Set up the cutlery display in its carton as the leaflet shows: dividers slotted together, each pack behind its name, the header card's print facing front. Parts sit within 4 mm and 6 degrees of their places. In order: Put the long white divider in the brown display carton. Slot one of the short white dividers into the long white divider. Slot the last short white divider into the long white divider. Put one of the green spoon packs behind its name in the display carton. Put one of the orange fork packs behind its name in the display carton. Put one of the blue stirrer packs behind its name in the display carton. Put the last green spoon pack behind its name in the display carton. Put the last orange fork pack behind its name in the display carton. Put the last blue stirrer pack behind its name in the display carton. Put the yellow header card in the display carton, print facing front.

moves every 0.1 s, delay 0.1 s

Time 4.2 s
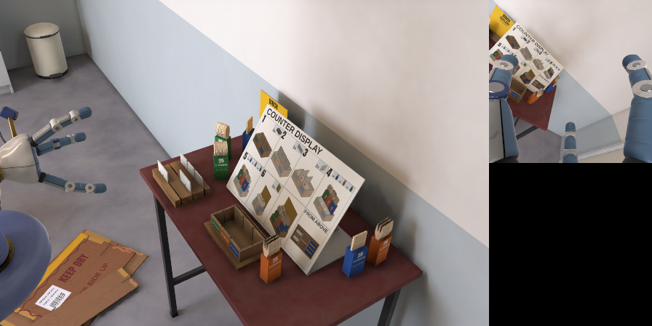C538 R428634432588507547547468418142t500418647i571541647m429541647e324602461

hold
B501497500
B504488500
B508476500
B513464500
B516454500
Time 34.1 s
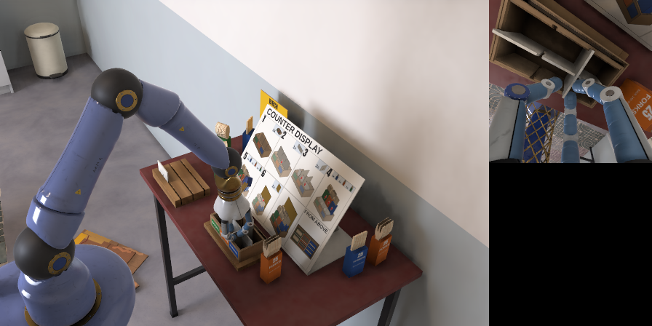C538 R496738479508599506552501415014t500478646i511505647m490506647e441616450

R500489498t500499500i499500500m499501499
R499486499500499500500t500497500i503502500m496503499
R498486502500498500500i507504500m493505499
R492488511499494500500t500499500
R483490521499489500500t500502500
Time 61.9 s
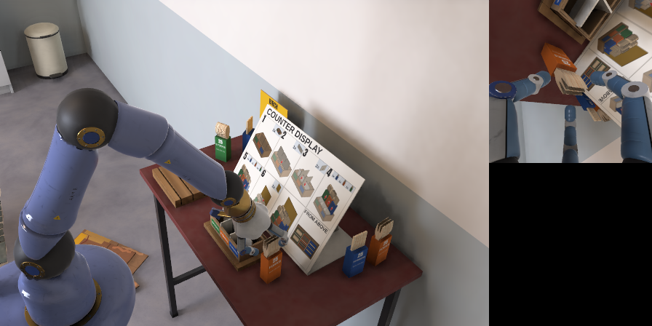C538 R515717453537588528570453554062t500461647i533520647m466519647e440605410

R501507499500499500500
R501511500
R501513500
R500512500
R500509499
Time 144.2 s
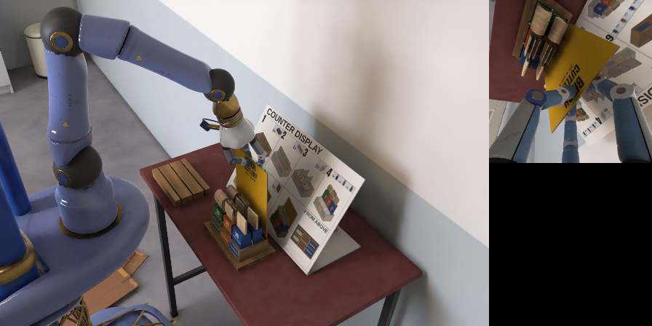C538 R505690494528595513581469550018t500500643i522513648m478513647e413598478

R500505501
R498503503499500499500
R496501505
R498502502501500500500
R502503497503500502500
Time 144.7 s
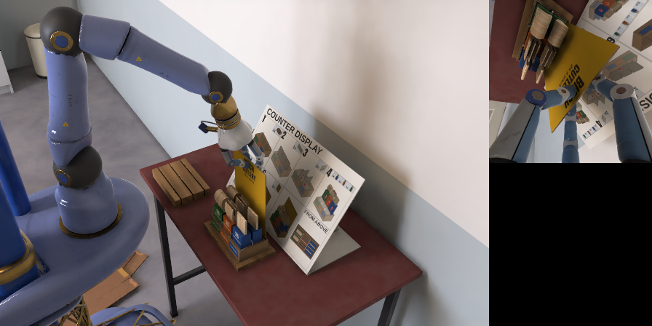C538 R503692495529595512581469550018t500500643i522513648m478513647e413598478

R505505493504500502500
R505505493503500502500
R503503495502500501500
hold
hold
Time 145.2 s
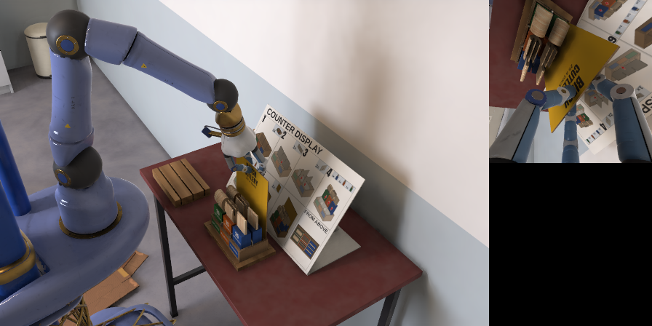C538 R505694492526595517582469549018t500500643i522513648m478513647e417598476

hold
R500508500
R500517500
R500521500
R500519500
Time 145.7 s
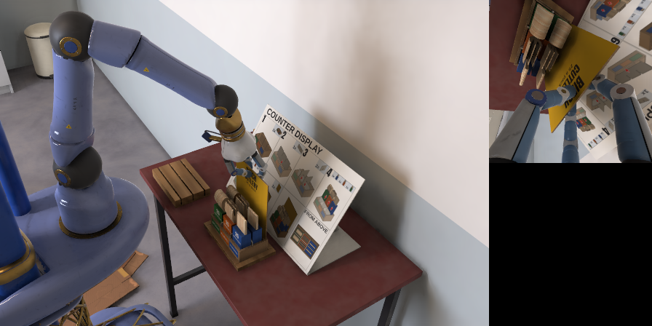C538 R505698493526595517582469549018t500500643i522513648m478513647e418599475

R500513500
R500508500
R499504500
hold
hold
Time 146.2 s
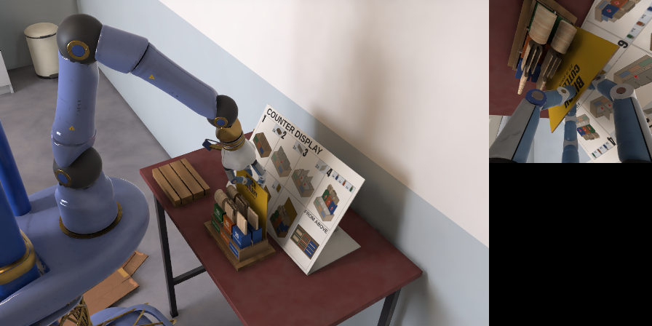C538 R505704493526595517582469549018t500500643i522513648m478513647e422599473

hold
Rt500487502i510506500m490506500
Rt500490500i509505499m491505499
Rt500490499
Rt500491501i506504499m494504499
Rt500495503i502501500m498501500
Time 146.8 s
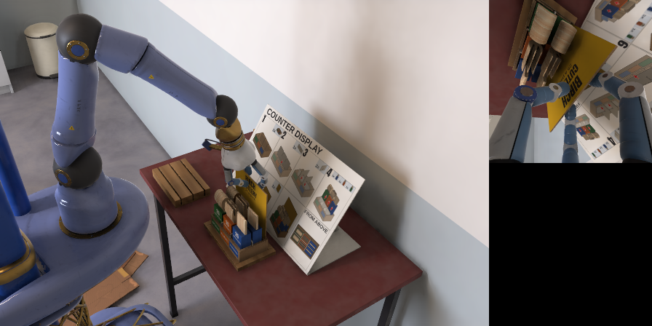C538 R505704493526595517582469549037t500489643i530517647m470517646e422599473

hold
Rt500500502m501499501
Rt500500501
hold
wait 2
R500494500t500484500i495497500m504498500
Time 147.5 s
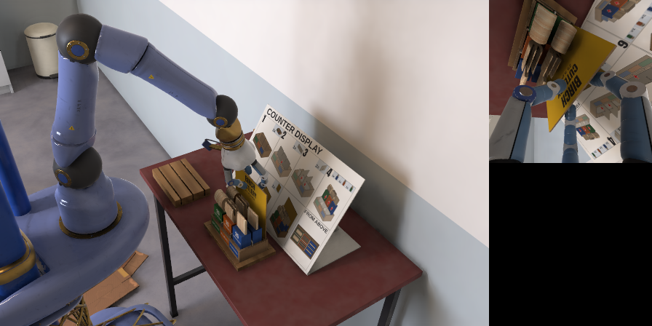C538 R505704493526595517581469549042t500485647i531518647m469518647e422599473

R500487500t500479500i500500499m499501500
R500476500t500476500i506503500m494504500
R499467499500500501500i508505500m492505500
R496461496
R490459493
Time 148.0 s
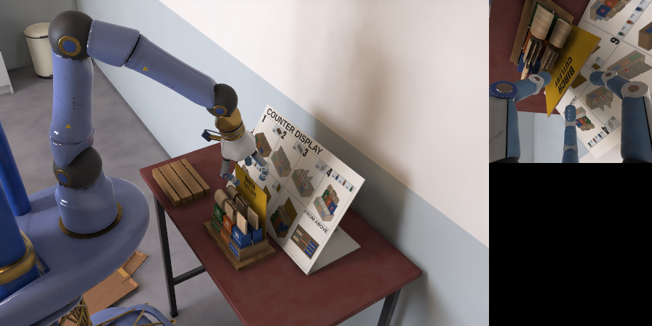C538 R505697493526595517581469549060t500462647i533519647m467519647e417598476

R480462488
R472466484i501500500e463499521
R468474481
R470481482
R477488486
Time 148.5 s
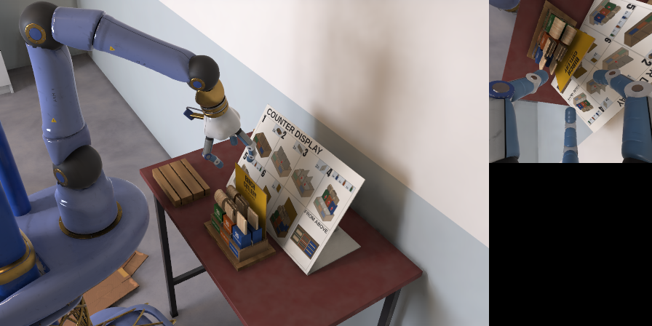C538 R494677486526595517582469548069t500458647i537521647m463522647e399597485

R486492491
R493497495
hold
R500500500500500500500
hold
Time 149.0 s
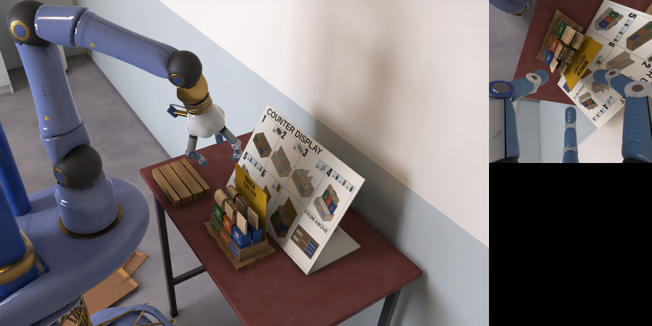C538 R487673482526595517582469549069t500458647i537521647m463522647e393598488

R500500500
hold
hold
hold
hold
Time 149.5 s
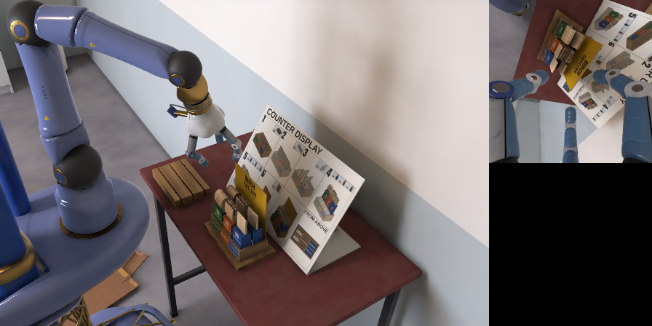C538 R487673482526595517582469549069t500458647i537521647m463522647e393598488

hold
hold
hold
hold
hold
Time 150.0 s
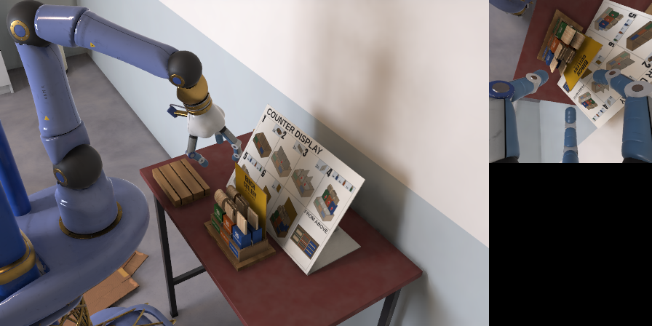C538 R487673482526595517582469549069t500458647i537521647m463522647e393598488

done
